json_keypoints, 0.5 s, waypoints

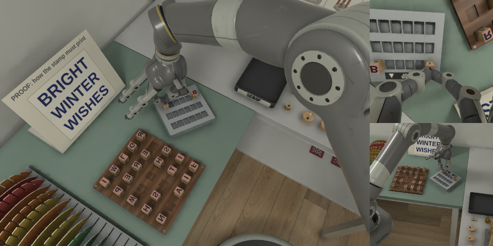R 733 51 67, 1 7 -100, 9 99 7, 0, tips 0 -11 175, 30 121 160, 0 7 178, -30 121 160. Camera 310 263 749, 40 -28 -87, -51 -86 5
{"arm": {"points": [732.3, 42.6, 186.4, 732.3, 41.3, 66.0, 734.2, 61.1, 67.4], "thumb": [0.0, -10.5, 175.5], "index": [30.3, 121.2, 159.8], "middle": [0.0, 6.8, 177.6], "ring": [-30.3, 121.3, 159.7]}}

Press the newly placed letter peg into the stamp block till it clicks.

{"arm": {"points": [731.8, 42.2, 172.5, 731.9, 40.7, 52.1, 733.8, 61.1, 53.6], "thumb": [0.0, 8.5, 165.9], "index": [30.3, 106.5, 170.1], "middle": [0.0, -22.4, 161.3], "ring": [-30.3, 106.6, 170.0]}}
